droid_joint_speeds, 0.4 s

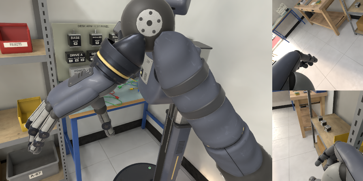R joints -9 40 -3 132 38 -60 60, 452 -204 141, 18 61 -78, 96 -28 0, 14, tips 14 27 124, 15 68 126, 7 43 74, -10 40 66, -21 39 60. L joints 4 83 44 112 88 -102 17, 389 470 441, 0 0 -100, -100 0 0, 96, tips 15 12 123, 21 -106 124, 4 -106 125, -13 -107 122, -28 -104 102. Torso joints 755. Base. Camera 360 731 666, -24 -86 -46, -97 22 9

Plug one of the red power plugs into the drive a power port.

[-0.28, -0.17, 0.33, -0.06, -0.34, 0.06, 0.24, 0.85, 0.000, 0.000, 0.000, 0.000, 0.000, 0.000, 0.000, 0.000, 0.000, 0.000, 0.000, 0.000, 0.000, 0.000, 0.000, 0.00, 0.00, 0.00, 0.00, 0.00, 0.00, 0.00, 0.00, 0.000, 0.000, 0.000, 0.000, 0.000, 0.000, 0.000, 0.000, 0.000, 0.000, 0.000, 0.000, 0.000, 0.000, 0.000, 0.000, 0.000, 0.000, 0.000]
